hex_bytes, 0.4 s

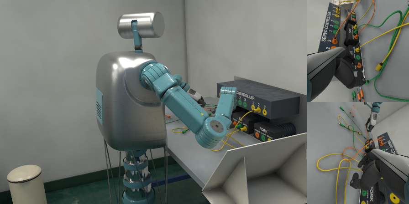R 336 542 1416, 25 97 0, -3 0 100, 13, tips 17 27 107, 17 66 108, 6 44 74. L 249 561 1854, 31 86 39, -79 0 62, 12, tips 17 -28 107, 17 -66 108, 6 -44 74. Base. Camera 653, -2 26 96, 100 7 0

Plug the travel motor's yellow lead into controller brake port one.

800800800800800800DDC8008008008008008008008008009397FEA1680A81F80BDF3800800800800800800800800800800800800
